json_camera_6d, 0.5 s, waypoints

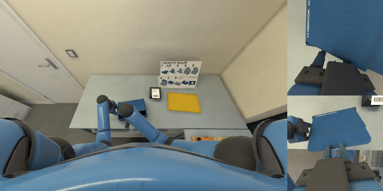R -103 121 715, -6 20 98, 99 -14 9, 28. L -245 141 873, 22 49 85, 17 84 -52, 56. Base. Head 0 58. Camera 905, 0 -53 -85
{"right": {"position": [-0.103, 0.121, 0.715], "rotation": [-0.160, -0.969, 0.191, 0.985, -0.144, 0.093], "gripper": 0.028}, "left": {"position": [-0.245, 0.141, 0.873], "rotation": [0.962, -0.254, -0.100, 0.166, 0.836, -0.522], "gripper": 0.056}, "base": [0.000, 0.000, 0.000], "head": [0.000, 1.013]}

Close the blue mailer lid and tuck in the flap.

{"right": {"position": [-0.102, 0.138, 0.731], "rotation": [-0.157, -0.978, 0.134, 0.985, -0.146, 0.090], "gripper": 0.028}, "left": {"position": [-0.245, 0.145, 0.880], "rotation": [0.964, -0.250, -0.093, 0.166, 0.836, -0.523], "gripper": 0.056}, "base": [0.000, 0.000, 0.000], "head": [0.001, 1.013]}
